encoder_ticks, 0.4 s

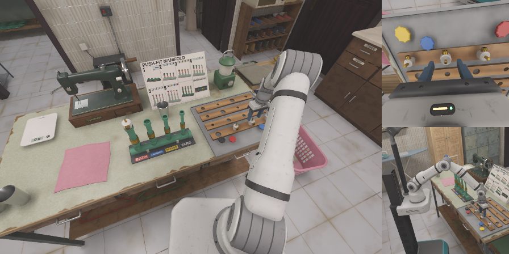R joints 20 54 83 1 44 -41, 648 -208 85, -1 1 -100, -36 93 1, 57. Torso joints 580. Camera -1 151 805, 62 1 -78, 1 -100 0
2271,2664,2992,2054,2543,1578,57,580

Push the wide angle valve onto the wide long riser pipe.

2269,2674,2992,2051,2529,1580,57,580
